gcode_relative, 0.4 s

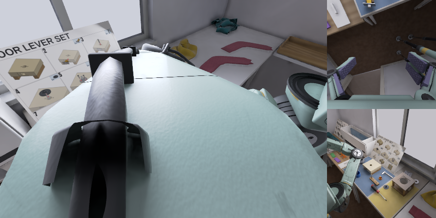R 273 427 232, 1 0 -100, -31 -95 0, 120. Base. Camera 310 403 504, 44 -50 -75, -72 -69 4

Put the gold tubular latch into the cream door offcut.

M100 (base) 8.4 -18.9 0.0
